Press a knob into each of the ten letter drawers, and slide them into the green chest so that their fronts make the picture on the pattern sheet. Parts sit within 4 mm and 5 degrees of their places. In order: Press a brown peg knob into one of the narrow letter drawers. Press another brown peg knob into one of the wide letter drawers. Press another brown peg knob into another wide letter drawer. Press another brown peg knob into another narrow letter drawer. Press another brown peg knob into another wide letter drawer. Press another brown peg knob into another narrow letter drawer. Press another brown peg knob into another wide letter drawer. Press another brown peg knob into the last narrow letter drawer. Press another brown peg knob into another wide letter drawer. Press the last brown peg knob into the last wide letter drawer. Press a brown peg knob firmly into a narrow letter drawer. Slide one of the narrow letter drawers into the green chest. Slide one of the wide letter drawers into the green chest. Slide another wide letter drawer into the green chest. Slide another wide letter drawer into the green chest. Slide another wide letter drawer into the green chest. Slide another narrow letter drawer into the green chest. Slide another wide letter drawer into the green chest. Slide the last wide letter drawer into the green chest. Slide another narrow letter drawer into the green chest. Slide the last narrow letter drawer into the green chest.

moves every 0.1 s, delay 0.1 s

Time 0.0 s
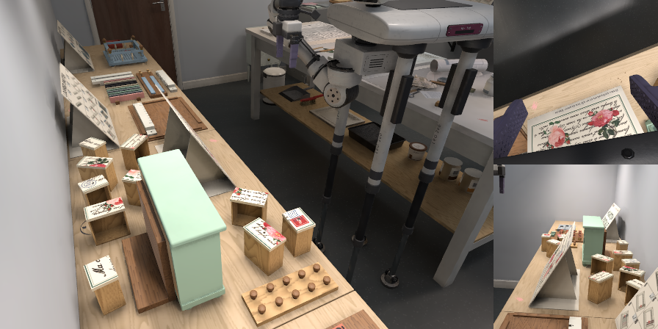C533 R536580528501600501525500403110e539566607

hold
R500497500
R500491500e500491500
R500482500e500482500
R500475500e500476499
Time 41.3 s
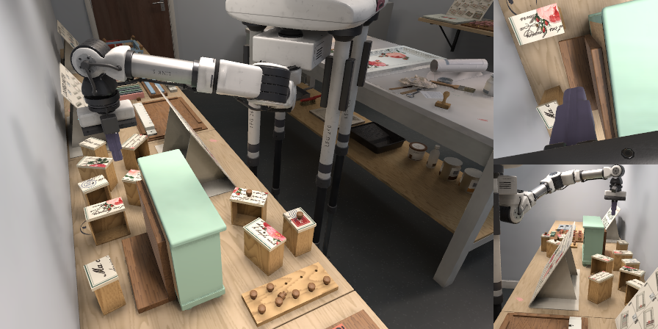C533 R424605421499600501590500543000e512564431

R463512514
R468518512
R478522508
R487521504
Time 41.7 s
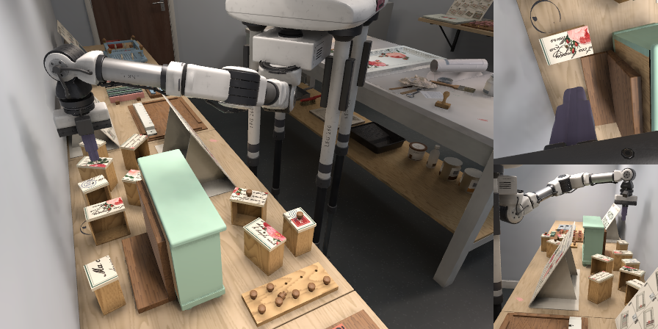C533 R408609427499600501590500543000e496567434

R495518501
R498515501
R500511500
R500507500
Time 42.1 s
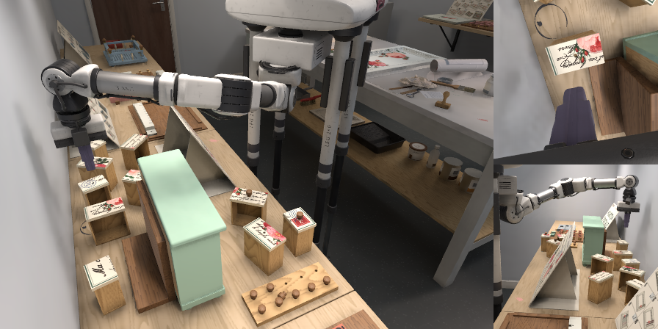C533 R404617428499600501590500543000e494571434

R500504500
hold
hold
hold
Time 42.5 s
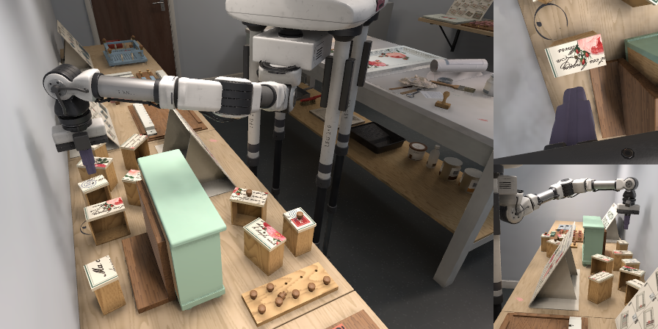C533 R404619428499600501590501543000e494572433

R500496500500500500514
R501492500500500500517
R502483499
R505475497500500500532
R514469495
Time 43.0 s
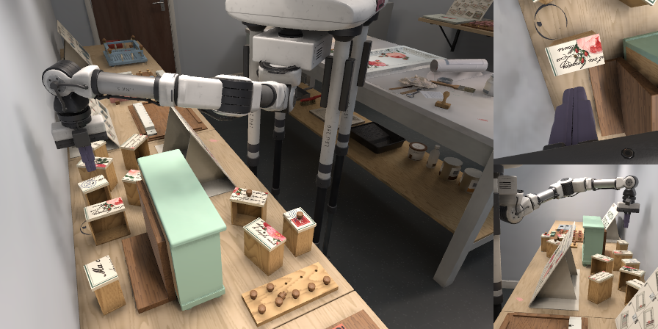C533 R404616428499600501590501543006e494570434

R525470492500500500516
R538478488
R546487484
R547496483
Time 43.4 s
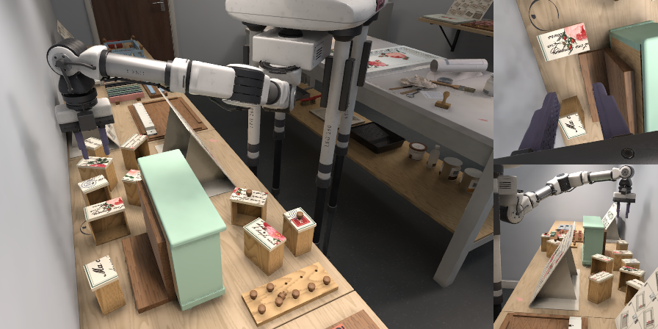C533 R414605425499600501590501543036e502564433

R546499484
R546500484
R548499483
R548498482
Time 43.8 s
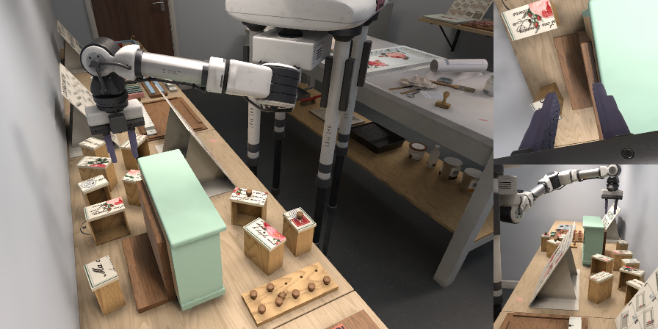C533 R433603418498600501590501543036e521563429

R548498482
R548499483
R548499483
R547501483
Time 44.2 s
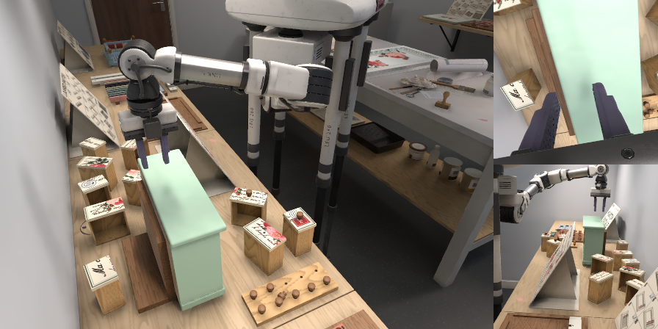C533 R453603410498600501590501543036e540564429

R547503483
R547505482
R546506481
R546507479e533506511
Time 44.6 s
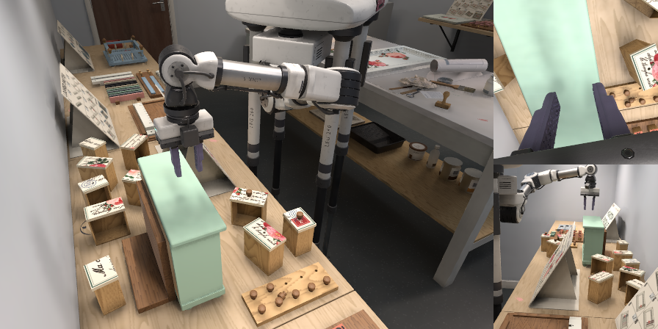C533 R470603404498600501590501543036e556567431

R547509479
R546511479
R543513478
R540517476
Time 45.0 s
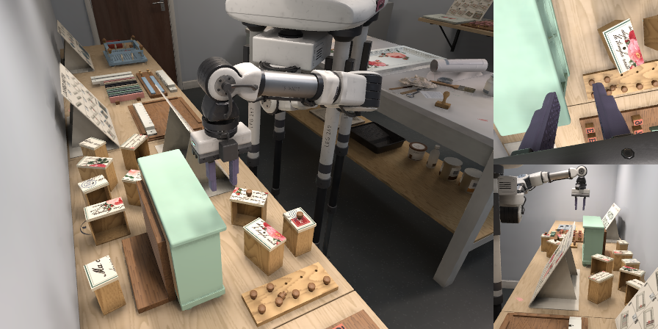C533 R491607394498600501590501543036e569570436

R538522476
R534530476
R530536478
R523540483
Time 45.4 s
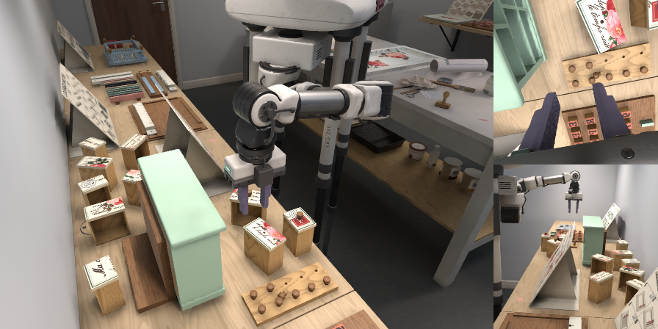C533 R507616384498600501590501543036e577577438

R518543488
R512547494
R507549497
R502550499
